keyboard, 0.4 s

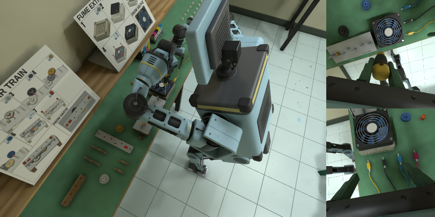R 53 987 872, -22 86 -45, -90 -1 43, 110. L 14 857 665, -1 100 0, 84 0 54, 32. Base. Camera 1892, 0 88 48, 100 0 0

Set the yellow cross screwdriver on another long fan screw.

L> r8 w1 x32
